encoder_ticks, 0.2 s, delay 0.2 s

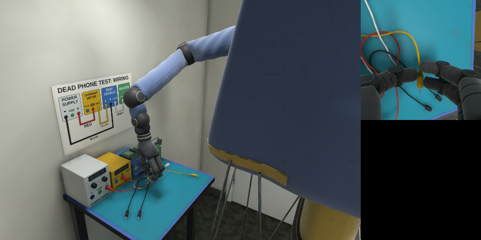R joints 78 21 -112 111 -69 -6 11, 501 -2 72, -23 2 -97, -95 21 23, 4, tips 0 -16 158, 15 7 161, -15 15 160. Torso joints 916. Camera -67 614 660, 53 -77 -35, -82 -57 1
2937,2285,773,3307,1268,1977,2170,4,0,-16,158,15,7,161,-15,15,160,916

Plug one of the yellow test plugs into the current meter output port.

2913,2316,812,3280,1290,1989,2296,0,0,-12,157,15,4,160,-15,11,159,915
